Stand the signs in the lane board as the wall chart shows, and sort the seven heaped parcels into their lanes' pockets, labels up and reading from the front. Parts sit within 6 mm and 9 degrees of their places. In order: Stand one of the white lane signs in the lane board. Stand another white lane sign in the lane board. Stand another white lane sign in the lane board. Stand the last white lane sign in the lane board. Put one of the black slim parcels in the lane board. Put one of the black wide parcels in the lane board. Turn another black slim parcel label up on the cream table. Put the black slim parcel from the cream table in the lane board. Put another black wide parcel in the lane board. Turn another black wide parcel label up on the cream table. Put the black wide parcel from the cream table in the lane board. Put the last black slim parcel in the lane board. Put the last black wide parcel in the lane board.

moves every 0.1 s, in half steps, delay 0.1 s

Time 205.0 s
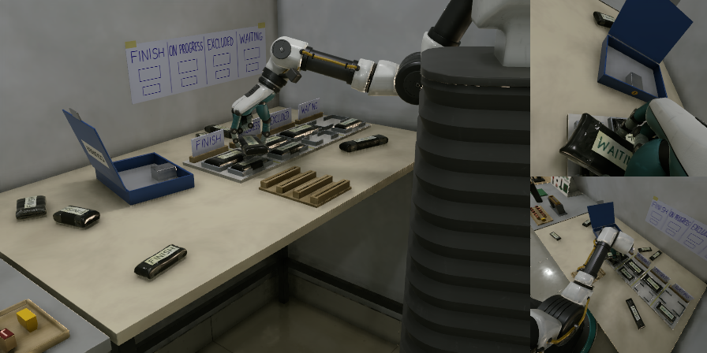C522 R495597564500600499403500475031t515515624i515578625m506545563r490543556l478542551e585556535

B495496484
R499498498
hold
hold
hold
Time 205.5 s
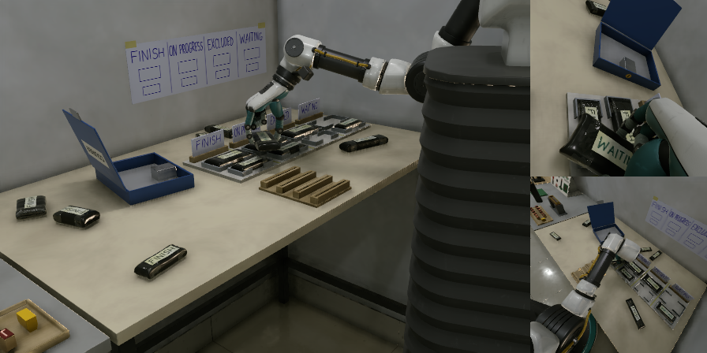C522 R501597569500600499402500479031t515515624i515578625m506545563r490543556l478542551e592556538

hold
hold
R509496508500504500500
R514496519500506500500
R523496533500512500500
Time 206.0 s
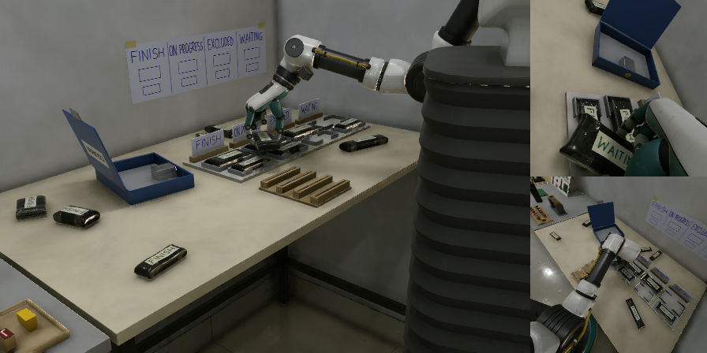C522 R502597570501600499402500480031t515515624i515578625m506545563r490543556l478542551e593556538

R529496546500516500500
R537498560500520500500
R545498572500522500500
R550498581502526499500
R556498587502530499500
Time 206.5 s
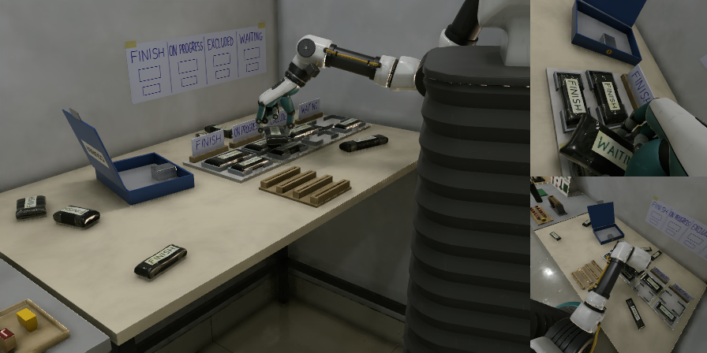C522 R510597584501600499400500495031t515515624i515578625m506545563r490543556l478542551e600556546

R558498591500530500500
R558498591501530502500
R555498590501530502500
R558500591502530499500
R557498589502530499500
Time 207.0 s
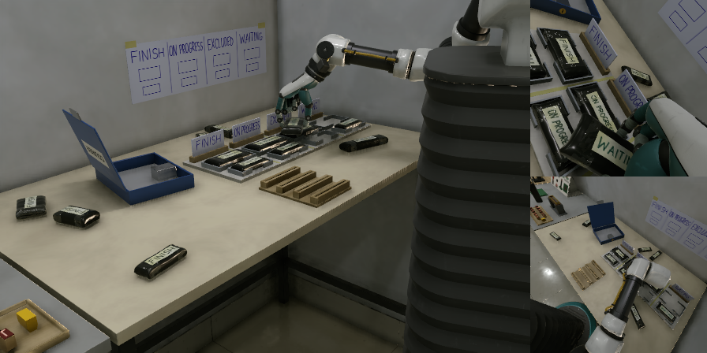C522 R523598606500600499402500520031t515515624i515578625m506545563r490543556l478542551e613552559

R558500591502530499500
R558500591500530500500
R558502591500530500500
R558500591502532499500
R555498590502530499500
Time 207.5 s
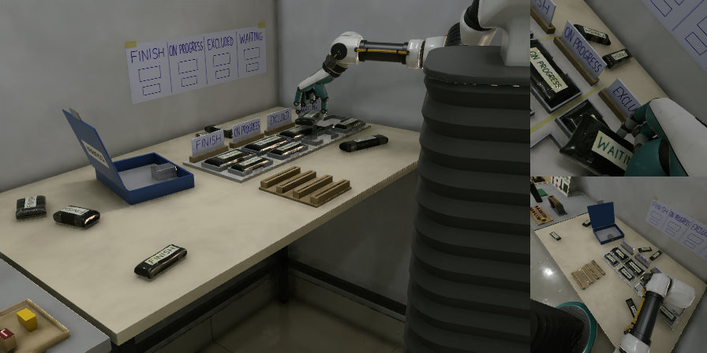C522 R536599628500600499410500543031t515515624i515578625m506545563r490543556l478542551e622545569

R554498586502528499500
R551498578500526500500
R547500569502524499500
R537502560502522499500
R526510544502516499500
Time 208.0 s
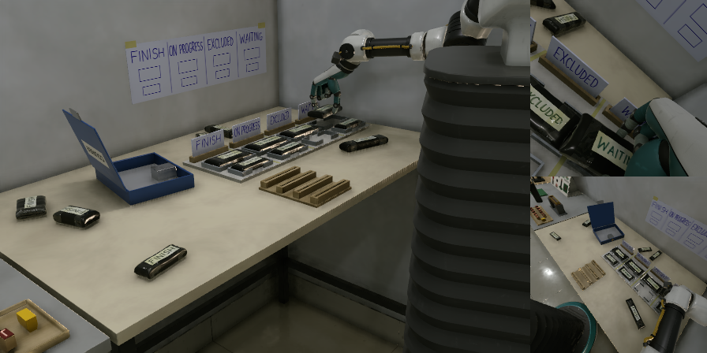C522 R548599648500600499421500562031t515515624i515578625m506545563r490543556l478542551e624539576

R517520526500510500500
R507524510
R503522501
hold
R501502497
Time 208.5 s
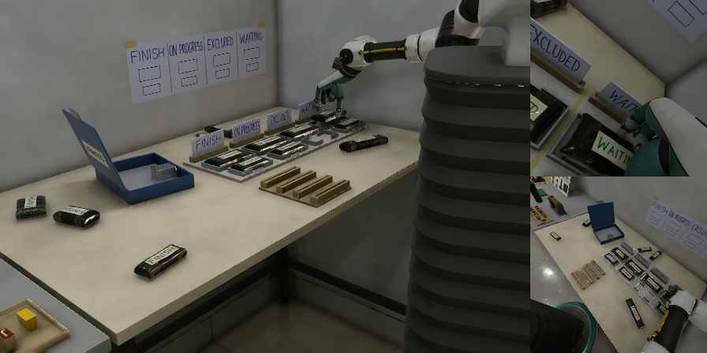C522 R551605653500600499425501567031t515515624i515578625m506545563r490543556l478542551e619539576

hold
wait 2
R499498496
R497502499
R497506499
R497508499
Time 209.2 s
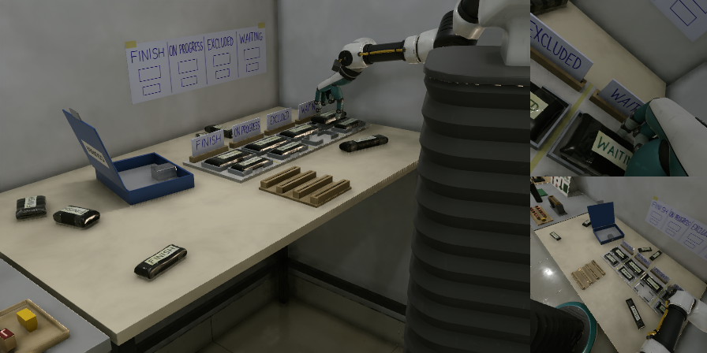C522 R551606653500600499425500567031t515515624i515578625m506545563r490543556l478542551e618539576

R499508498
R501508497
R501506497
R501508497
R499506498
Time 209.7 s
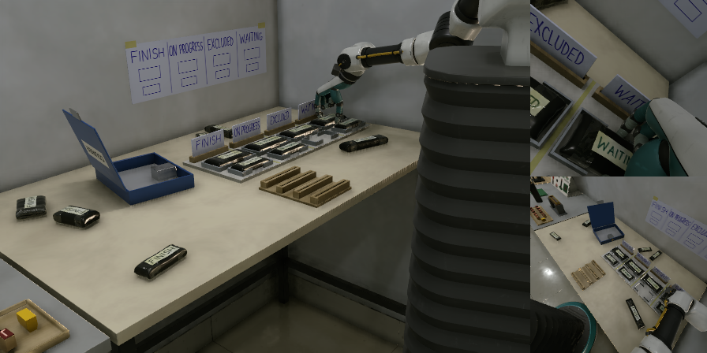C522 R551609654500600499425500567031t515515624i515578625m506545563r490543556l478542551e616540575

R499504496
hold
hold
R501496497
hold
hold
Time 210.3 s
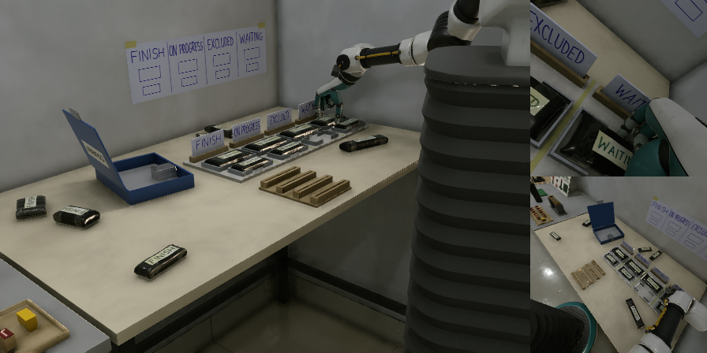C522 R551609654500600499425500567031t515515624i515578625m506545563r490543556l478542551e614540575

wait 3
R501498496t501512499i502489499
Rt500499500i500499500
Rt500498500i500502500
Rt500496500i500504500
Rt500494500i500506500m500499503r500499502l500499501
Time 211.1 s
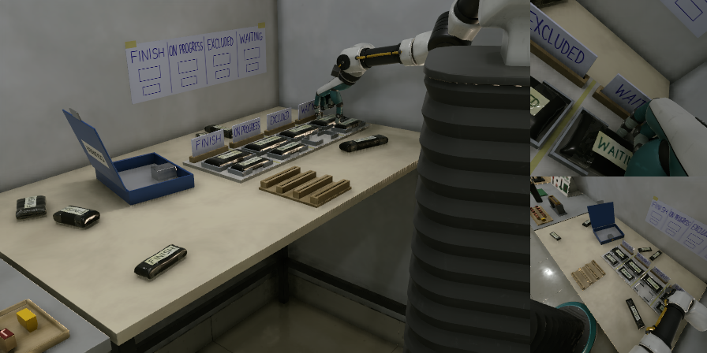C522 R551609654500600499425500567035t514513624i515580626m506545563r490543556l478542551e615540575

Rt500496500i500505500m500500506r500497503l501497503
Rm500500506r500498506l500499504
Rm500500506r500499504l500499503
Ri500499500m500499505l501499505
Ri500499500r500500502
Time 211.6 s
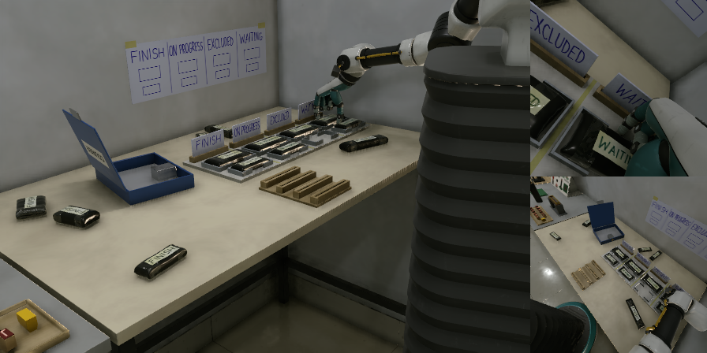C522 R551610654500600499425500567042t514508624i515585626m506544571r490540561l478540555e615540575

Rm500500502r500500502l501500504
Rr500500502l500500502
Rr500500502
R501492497r500500502
R501484497r500500502
R501472496
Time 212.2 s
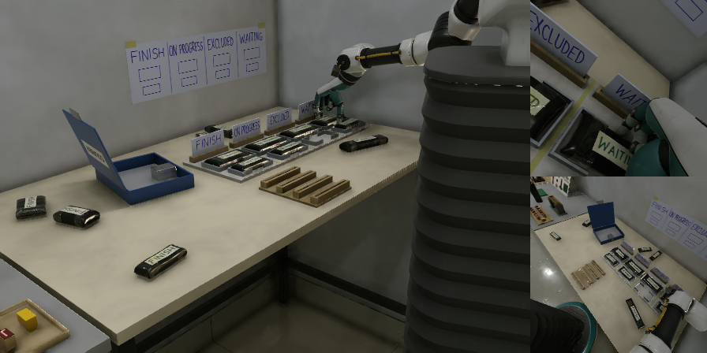C522 R551609654500600499425500567041t514508624i515585626m506544574r490540565l479539560e615540575

R500456494
R501444489501498502500
R498444467500494500500
R494448441500490500500
R490458415500488500500
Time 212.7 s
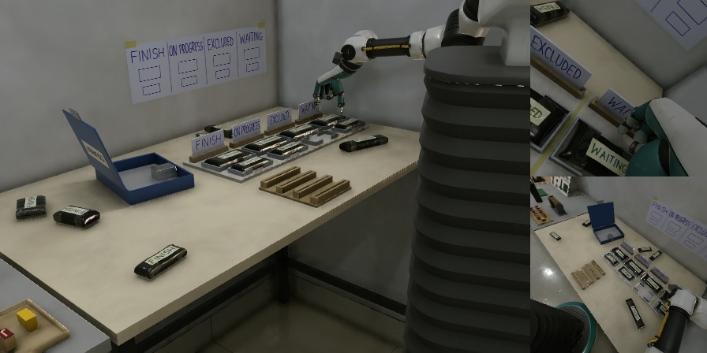C522 R550599650500600500424500565041t514508624i515585626m506544574r490540566l479539560e623538577

R491464402500486500500t500494500i500507500
R491468396498484501500t501484500i500516500
R489466399498484501500t501483499
R489468399498484501500i500510498
R488468399498482501500t500496499
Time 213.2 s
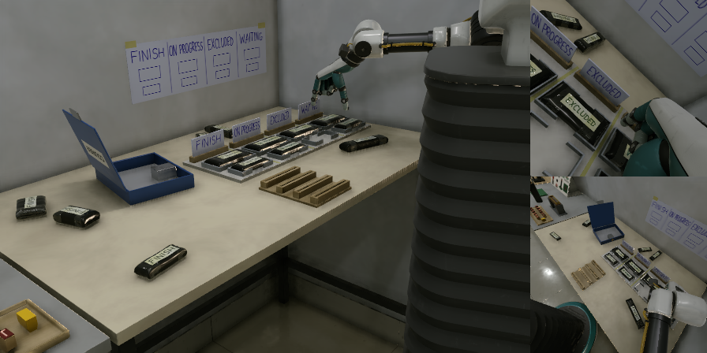C522 R548591628499600500417500555065t515492624i515601625m506544574r490540566l479539560e638537576

R489468399500482500500
R490466400500484500500
R491470402499484498500
R491472409497486499500
R490476421497488499500
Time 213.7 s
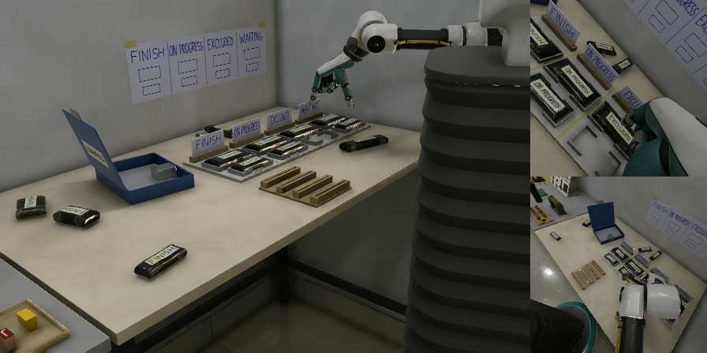C522 R546584604500600500410500544067t515490624i515600625m506544574r490540566l479539560e645538572

R492480433498490501500
R493484450500492500500
R495488464500494500500
R495490478
hold
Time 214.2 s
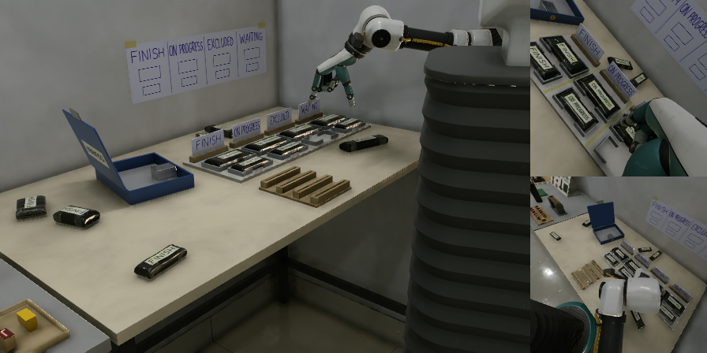C522 R545580591499600500407500538067t515490624i515600625m506544574r490540566l479539560e645544566

hold
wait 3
R497498499
R495500497
hold
hold
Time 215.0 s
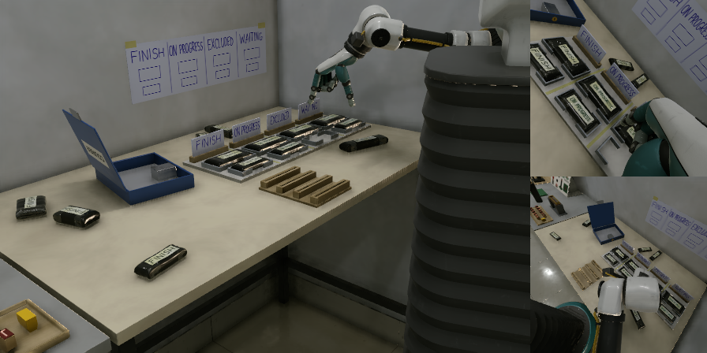C522 R545580591499600499407500537067t515490624i515600625m506544574r490540566l479539560e645544565

hold
hold
hold
hold
hold
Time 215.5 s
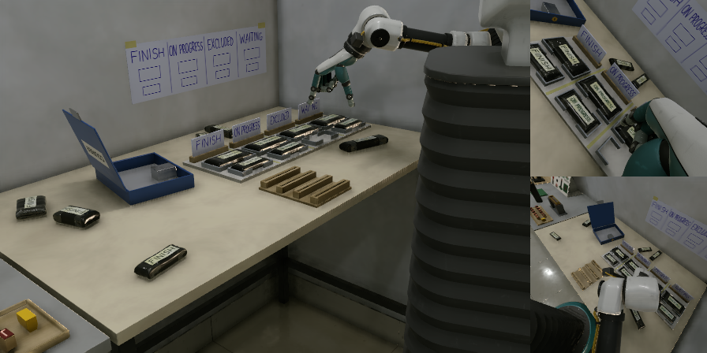C522 R544580591499600499407500537067t515490624i515600625m506544574r490540566l479539560e645545565

hold
hold
hold
